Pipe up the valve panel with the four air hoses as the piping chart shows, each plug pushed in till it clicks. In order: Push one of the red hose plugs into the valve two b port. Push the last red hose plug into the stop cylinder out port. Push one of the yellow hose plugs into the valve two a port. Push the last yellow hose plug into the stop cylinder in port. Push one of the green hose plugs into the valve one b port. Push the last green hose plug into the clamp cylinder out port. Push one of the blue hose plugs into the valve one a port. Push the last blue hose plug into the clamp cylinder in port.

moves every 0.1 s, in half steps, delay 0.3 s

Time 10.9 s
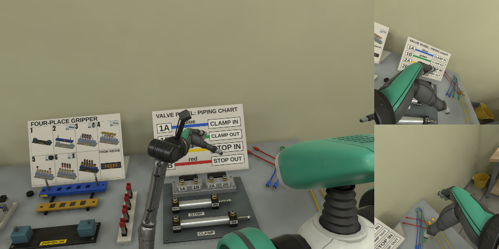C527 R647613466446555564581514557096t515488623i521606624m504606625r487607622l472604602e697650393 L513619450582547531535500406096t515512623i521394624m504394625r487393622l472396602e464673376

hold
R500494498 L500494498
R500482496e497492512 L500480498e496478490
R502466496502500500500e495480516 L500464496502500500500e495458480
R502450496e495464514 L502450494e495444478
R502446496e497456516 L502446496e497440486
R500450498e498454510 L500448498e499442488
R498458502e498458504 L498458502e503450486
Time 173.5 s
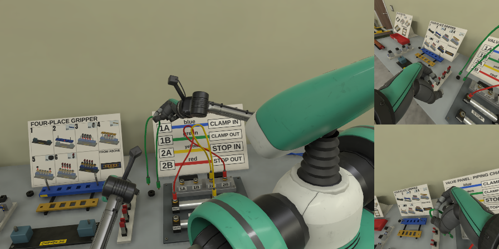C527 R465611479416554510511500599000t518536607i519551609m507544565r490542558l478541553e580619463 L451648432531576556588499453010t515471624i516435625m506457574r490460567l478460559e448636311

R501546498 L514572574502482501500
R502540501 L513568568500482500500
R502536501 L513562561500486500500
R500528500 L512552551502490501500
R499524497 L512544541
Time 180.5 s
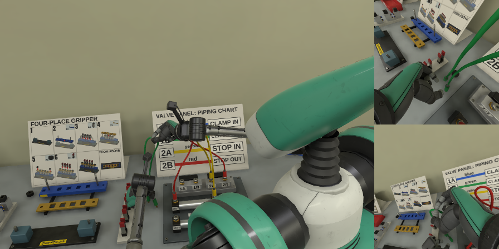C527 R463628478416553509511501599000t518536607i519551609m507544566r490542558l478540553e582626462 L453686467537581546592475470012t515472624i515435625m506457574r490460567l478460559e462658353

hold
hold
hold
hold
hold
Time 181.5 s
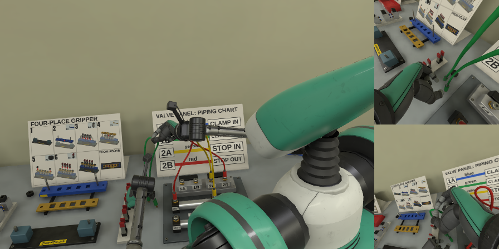C527 R463628478416553509511501599000t518536607i519551609m507544566r490542558l478540553e582626462 L453686467537580547592476469012t515472624i515435625m506457574r490460567l478460559e462659352

L507504504494486498500
L507506507489480498500
L508512510488476497500
L510514514488476497500
L512522515491482499500
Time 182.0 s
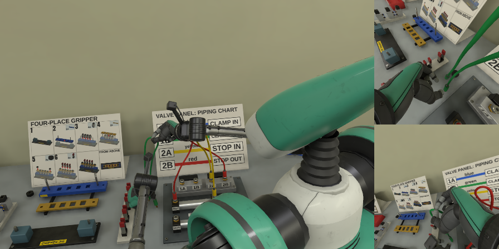C527 R463628478416553509511501599000t518536607i519551609m507544566r490542558l478540553e581626462 L454687468534582547594473479012t515472624i515435625m506457574r490460567l478460559e464659356

L512526515494490501500
L512528515497496501500
L510524514
L508520510
L506514506
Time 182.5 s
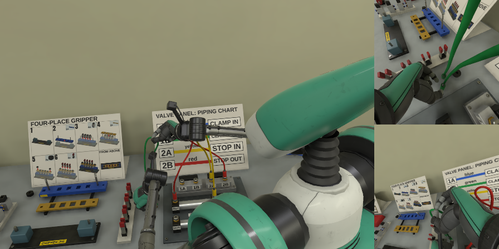C527 R463628478416553509511501599000t518536607i519551609m507544566r490542558l478540553e581626462 L456693471529585545595471494012t515472624i515435625m506457574r490460567l478460559e468659363

hold
hold
hold
hold
hold
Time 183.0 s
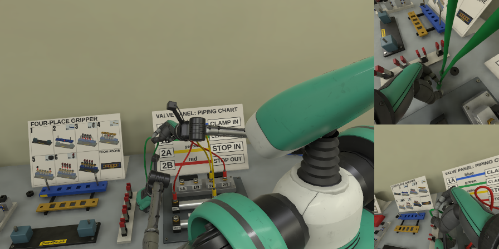C527 R463628478416553509511501599000t518536607i519551609m507544566r490542558l478540553e581626462 L458696473529585545595471494012t515472624i515435625m506457574r490460567l478460559e470660365

hold
hold
Lt500496500i500503500
hold
Li500504500
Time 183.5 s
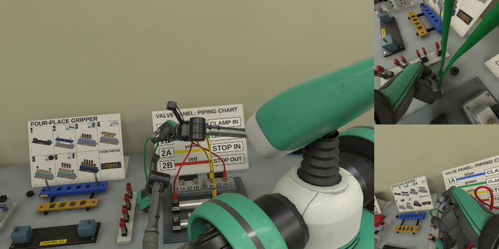C527 R463628478416553509511501599000t518536607i519551609m507544566r490542558l478540553e582626462 L458696473529585545595471494012t515472624i515435625m506457574r490460567l478460559e470660365

Lt500497500i500504500
hold
Lt500497500i501504500
Lt500501500i500501500
Lt501494498i501507498m500500499r500500498l501500499
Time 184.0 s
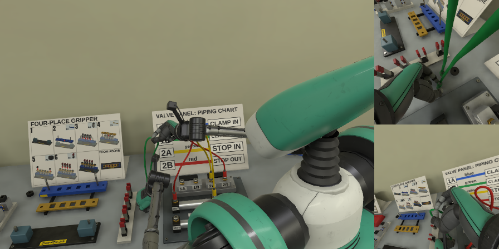C527 R463628478416553509511501599000t518536607i519551609m507544566r490542558l478540553e582626462 L458696473529585545595471494005t515468624i515439625m506457574r490460567l478460559e470660365

L500500500t501487496i502512495m500500497r500500497l501500497
Lt502484495i503515494r500500497
Lm500500497r500500497l501500497
Lt501486496i501512496m500500497r500500497
Lt501492498i500507498m500500497r500500497l500500498
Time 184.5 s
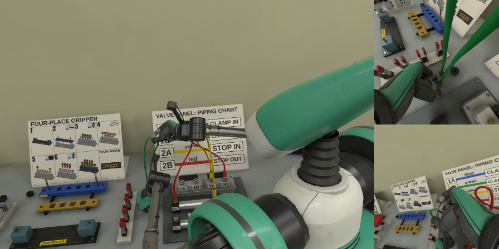C527 R463628478416553509511501599000t518536607i519551609m507544566r490542558l478540553e582626462 L458697473529585545595471494002t515466624i516442625m506456572r490460564l479460557e470660365

Lt501494499i500505499m500500497r500500497l500500498
Li501506498m500500497r500500497l500500498
Lt501495498m500500497l500499498
Lm500500497r500499498
hold
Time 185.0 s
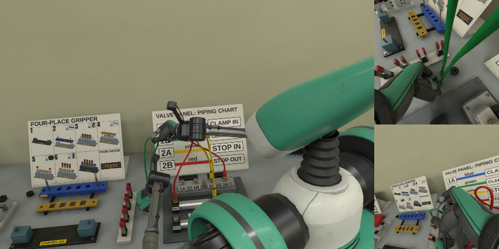C527 R463628478416553509511501599000t518536607i519551609m507544566r490542558l478540553e582626462 L458696473529585545595471494003t515466624i516441625m506456568r490460560l479460554e470660365

hold
Lt501493499m500499499r499499499l500499499
hold
hold
Lr500498499
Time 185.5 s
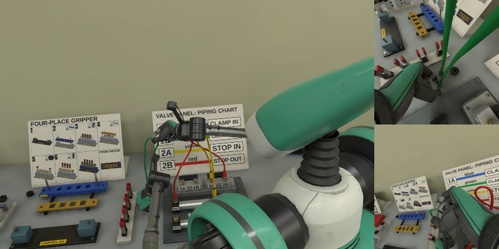C527 R463628478416553509511501599000t518536607i519551609m507544566r490542558l478540553e582626462 L458697473529585545595471494003t515467624i516441625m506456565r490459558l479459552e470660365

hold
R502500501 L503494499
R508504503 L508486498e493494500
R511502505 L518472490500502500500
R511494505 L529458478503506499500
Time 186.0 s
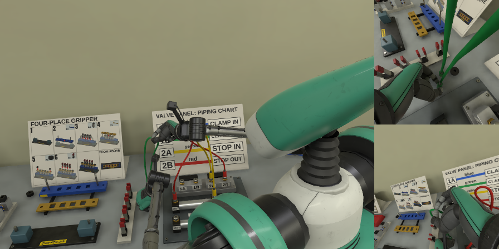C527 R463628478416553509511501599000t518536607i519551609m507544566r490542558l478540553e582626462 L458696473529585545595471494003t515466624i516441625m506455564r490457556l478458552e470660365

R511488502 L537450462504516501500
R512484503 L543446445507524500500t500493498i501508498
R512484503 L545446434510532499500t500492498i501508498m500500499
R512484503 L548450426510536499500t500493498i501507498
R500500500 L497504505500496500500t499503502i499495502m500501511r500503510l501503508
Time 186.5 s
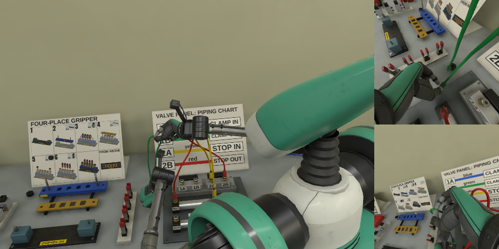C527 R466626479416553509511501599000t518536607i519551609m507544566r490542558l478540553e584626462 L466686466533583545594472483000t516461623i517446623m506455564r490457556l478458551e467661357

Lt499500501i499498502
Li500499502
Lt500497501i500503501l500500502
Lt500497501i501504500
Lt500499500
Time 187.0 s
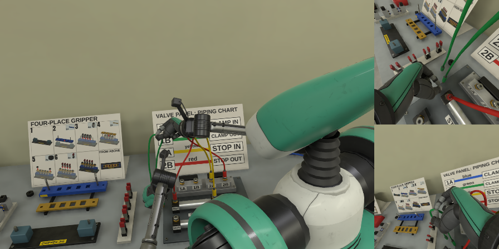C527 R467626479416553509511501599000t518536607i519551609m507544566r490542558l478540553e585626462 L468683463535582545594472479000t515461624i516445625m507457573r490460565l479461559e466662354

Lt501491496i502512496m500500498r500500498l500499499
Lt501486494i502516494m500500497r500500497l501500497
Lt502481493i503519492m500500497r500500497l501500497
Lt502482493m500500497r500500497l501500497
Lm500500497r500500497l500500497
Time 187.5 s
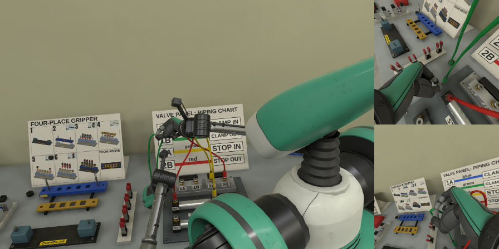C527 R467625479416553509511501599000t518536607i519551609m507544566r490542558l478540553e585626463 L468683462535582545594472479000t515459624i517448626m506456573r490460565l479461559e466662354

Lm500500497r500500497
Lm500500497r500500497l500500498
Lm500500497r500499497l500499498
Lm500500497l500499498
Lm500500497r500499498l500499498
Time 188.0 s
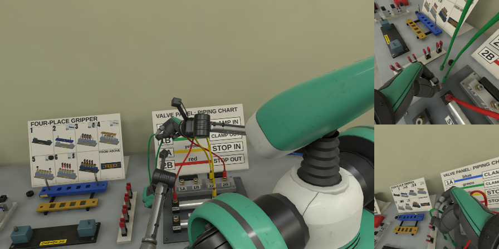C527 R467626479416553509511501599000t518536607i519551609m507544566r490542558l478540553e585626463 L468683463535582545594472479000t514458624i517449626m507456568r490460560l479461554e466662354

Lm500500497r500499498
Lm500499498l500499499
Lr499499499l500499499
Lm500499499r499498499l500499499
hold
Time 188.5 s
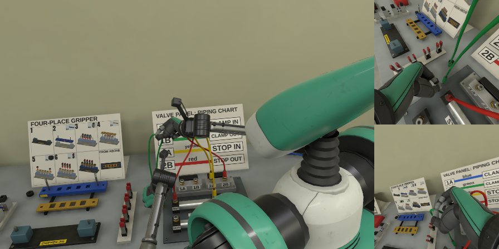C527 R467626479416553509511501599000t518536607i519551609m507544566r490542558l478540553e585626463 L468683463535582545594472479000t514458624i517449626m507456564r490459557l478460552e466662354

hold
hold
hold
hold
hold
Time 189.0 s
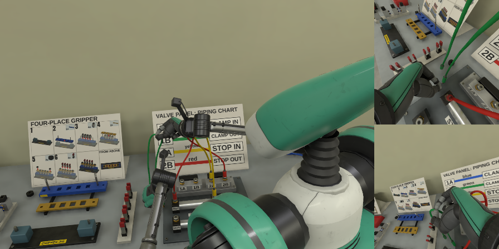C527 R467626479416553509511501599000t518536607i519551609m507544566r490542558l478540553e585626463 L468683463535582545594472479000t514458624i517449626m507455563r490457556l478458551e466662354

hold
hold
hold
hold
hold
